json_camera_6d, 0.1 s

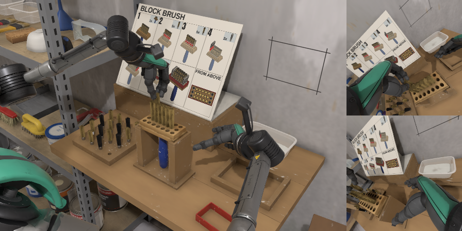R 92 63 930, -79 20 59, 52 -30 80, 96, tips 15 -12 123, 21 106 124, 4 106 125, -12 107 122, -28 104 102. L -46 -60 951, 1 85 53, -62 42 -66, 4, tips 14 -37 124, 23 -57 125, 6 -56 126, -10 -43 56, -22 -42 51. Base. Camera 692, -1 -85 -53
{"right": {"position": [0.092, 0.063, 0.930], "rotation": [-0.335, -0.933, -0.134, 0.519, -0.301, 0.800], "gripper": 0.096, "thumb": [0.015, -0.012, 0.123], "index": [0.021, 0.106, 0.124], "middle": [0.004, 0.106, 0.125], "ring": [-0.012, 0.107, 0.122], "little": [-0.028, 0.104, 0.102]}, "left": {"position": [-0.046, -0.060, 0.951], "rotation": [0.781, 0.322, -0.535, -0.624, 0.420, -0.659], "gripper": 0.004, "thumb": [0.014, -0.037, 0.124], "index": [0.023, -0.057, 0.125], "middle": [0.006, -0.056, 0.126], "ring": [-0.010, -0.043, 0.056], "little": [-0.022, -0.042, 0.051]}, "base": [0.000, 0.000, 0.000]}

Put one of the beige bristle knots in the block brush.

{"right": {"position": [0.092, 0.063, 0.930], "rotation": [-0.335, -0.933, -0.134, 0.519, -0.301, 0.800], "gripper": 0.096, "thumb": [0.015, -0.012, 0.123], "index": [0.021, 0.106, 0.124], "middle": [0.004, 0.106, 0.125], "ring": [-0.013, 0.107, 0.122], "little": [-0.028, 0.104, 0.102]}, "left": {"position": [-0.047, -0.053, 0.954], "rotation": [0.782, 0.323, -0.534, -0.624, 0.417, -0.661], "gripper": 0.000, "thumb": [0.016, -0.048, 0.121], "index": [0.022, -0.050, 0.123], "middle": [0.006, -0.052, 0.124], "ring": [-0.011, -0.042, 0.056], "little": [-0.021, -0.041, 0.052]}, "base": [0.000, 0.000, 0.000]}
